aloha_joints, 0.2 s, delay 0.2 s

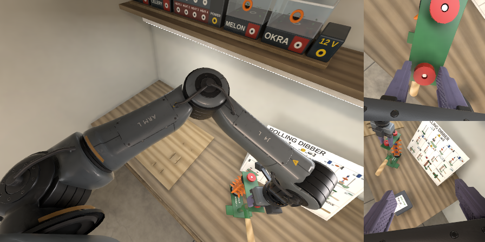R joints 144 65 -131 81 -64 54 -150, 542 -398 553, 30 66 -69, 94 -10 32, 94. L joints 100 7 -112 87 -70 11 48, 483 4 228, 0 0 -100, 85 -53 0, 42. Torso joints 675. Base. Camera 200 63 841, 32 52 -79, 85 -53 0
[1.740, 0.115, -1.951, 1.519, -1.218, 0.185, 0.843, 0.44, 2.516, 1.127, -2.285, 1.411, -1.125, 0.946, -2.626, 1.00, 0.675, 0.000, 0.000, 0.000]

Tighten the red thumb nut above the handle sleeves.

[1.736, 0.113, -1.946, 1.516, -1.224, 0.181, 1.727, 0.44, 2.516, 1.127, -2.285, 1.411, -1.125, 0.946, -2.627, 1.00, 0.676, 0.000, 0.000, 0.000]
